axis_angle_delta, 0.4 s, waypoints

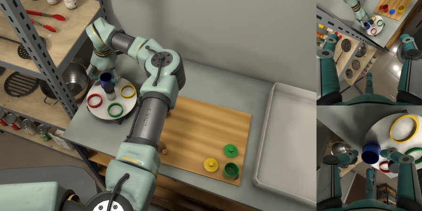R 623 -116 954, 11 14 -98, -98 18 -8, 59, tips 0 -37 146, 33 19 146, -32 19 146. L 373 136 1262, 46 -51 -73, -80 -60 -8, 142, tips 0 82 147, 71 -41 147, -71 -41 147. Base. Camera -30 -308 1784, 52 0 -86, -5 -100 -3

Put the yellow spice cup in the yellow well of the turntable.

right position: -5.0 -2.8 4.6; rotation: -0.27 -0.96 0.12 15.5; gripper: 6.5; thumb: 0.0 -0.3 0.0; index: 0.3 0.2 0.0; middle: -0.3 0.2 0.0
left position: -0.1 0.0 0.0; rotation: 0.39 -0.92 -0.09 0.1
base: 0.0 0.0 0.0
